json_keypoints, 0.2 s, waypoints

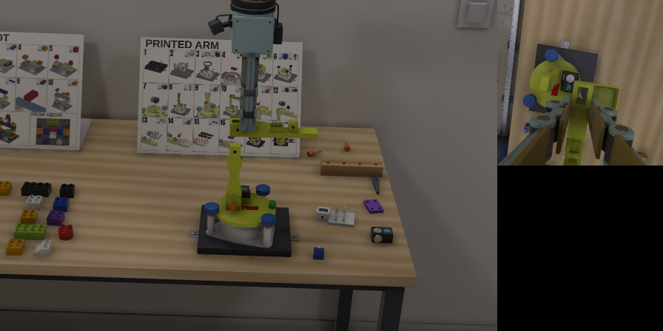R 824 -421 1065, 1 -2 -100, 3 -100 2, 26. Base. Camera 836 1162 1813, -1 -88 -48, -100 -1 4
{"arm": {"points": [822.6, -418.3, 1184.8, 822.9, -397.8, 1064.3, 824.5, -443.7, 1065.3]}, "base": [0.0, 0.0, 0.000]}

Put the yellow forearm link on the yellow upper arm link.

{"arm": {"points": [826.8, -377.8, 1208.8, 826.3, -361.3, 1088.9, 826.6, -393.6, 1088.8]}, "base": [0.0, 0.1, 0.000]}
